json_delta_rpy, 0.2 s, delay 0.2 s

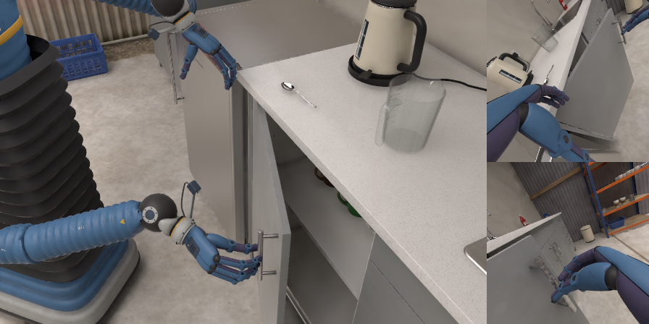R 887 -210 765, 82 44 -36, 47 -88 -1, 23, tips 14 20 145, 21 56 142, 6 59 142, -11 58 137. L 598 209 921, 0 0 -100, -100 0 0, 116, tips 15 27 139, 23 -111 142, 6 -111 142, -11 -111 137. Camera 1102 -848 1595, -27 72 -64, 94 34 -1

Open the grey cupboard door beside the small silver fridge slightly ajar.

{"right": {"position": {"x": -31.6, "y": -15.4, "z": 14.8}, "grip": 0.33, "thumb": {"thumb_x": 0.5, "thumb_y": -3.4, "thumb_z": -0.5}, "index": {"index_x": 0.0, "index_y": 3.9, "index_z": 0.0}, "middle": {"middle_x": 0.0, "middle_y": 3.3, "middle_z": 0.0}, "ring": {"ring_x": 0.0, "ring_y": 3.4, "ring_z": 0.0}}, "left": {"position": {"x": 0.0, "y": 0.1, "z": 0.0}}}
